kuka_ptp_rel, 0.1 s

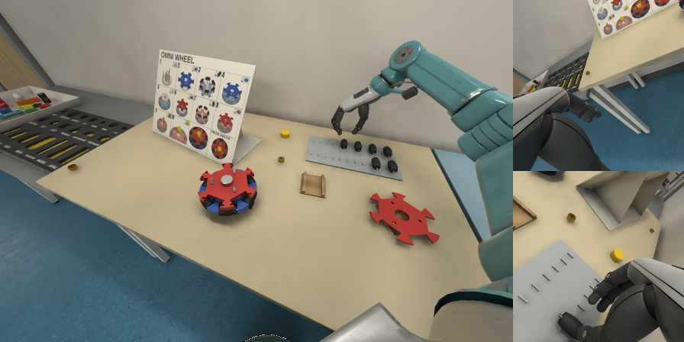R joints 103 66 -74 56 106 -86 -58, 561 -518 73, -9 -10 -99, 65 74 -14, 29, tips 15 25 124, 24 69 125, 6 69 125. L joints -5 65 79 131 99 -112 13, 314 440 173, 0 0 -100, -99 17 0, 96, tips 15 13 123, 24 -101 126, 6 -106 125. Torso joints 178. Base. Head -23 44. Camera 202 -31 383, 66 -27 -70, -38 -92 0

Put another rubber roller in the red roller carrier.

R: PTP_REL {A1 -1.16, A2 0.38, A3 0.07, A4 0.38, A5 0.30, A6 0.94, A7 -0.39}
R: GRIP(30.5)
